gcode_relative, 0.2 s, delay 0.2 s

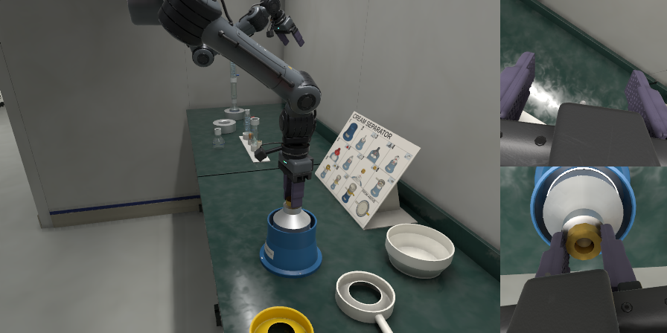R 291 -530 189, -1 0 -100, 12 -99 0, 35. L 574 335 501, 61 25 -75, 40 -92 2, 94. Base. Camera 18 -1290 642, 19 89 -41, 98 -21 -2

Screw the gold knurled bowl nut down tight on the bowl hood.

T1 G91 G1 X0.0 Y0.0 Z0.5 A0.0 B0.2 C-16.8 S30.6
